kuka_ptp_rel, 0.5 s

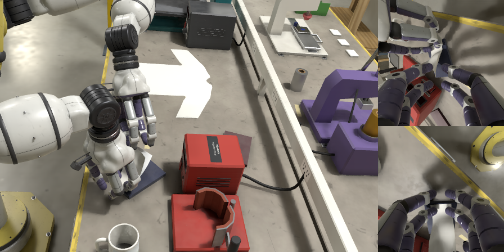R joints 95 6 -89 72 -84 85 78, 762 87 914, 2 13 -99, -98 21 0, 23, tips 30 -24 235, 29 24 235, -29 25 234, -29 -24 234. L joints 117 53 -113 120 -98 52 -141, 734 238 982, 48 -31 -82, -69 44 -58, 23, tips 30 13 235, 29 -36 235, -29 -36 235, -29 13 235. Torso joints 565. Camera 1296 -501 1842, -35 68 -64, 83 54 12

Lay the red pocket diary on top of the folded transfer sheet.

R: PTP_REL {A1 0.10, A2 -0.07, A3 0.04, A4 -0.03, A5 0.04, A6 0.09, A7 0.03}
R: GRIP(22.6)
R: SET_ring({ring_x 0.0, ring_y 0.1, ring_z 1.0})
L: PTP_REL {A1 3.05, A2 1.03, A3 -0.18, A4 -3.82, A5 8.34, A6 7.23, A7 -2.93}
L: GRIP(22.8)
SET_torso({t1 -1.3})
